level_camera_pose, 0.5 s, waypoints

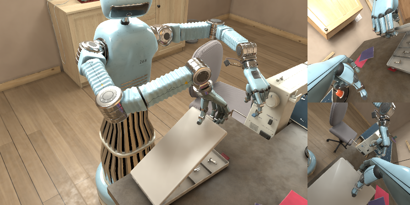R 200 657 756, -28 90 -35, 74 43 51, 52, tips 16 55 128, 25 123 127, 6 123 127, -11 124 122, -28 127 106. L 424 688 889, 0 100 0, -22 0 98, 43, tips 16 -43 128, 16 -135 128, 7 -69 81, -9 -63 72, -21 -60 63. Camera 891, 0 60 80, 100 0 0
R550664439472590465574543551052t500500500i500500500m500500500r500500500l500500500 L606672472500600500478500598043t500500500i500500500m500500500r500500500l500500500

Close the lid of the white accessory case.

R561692446459581459567558546052t500499499l500501500 Li500499500r500500499l501500500
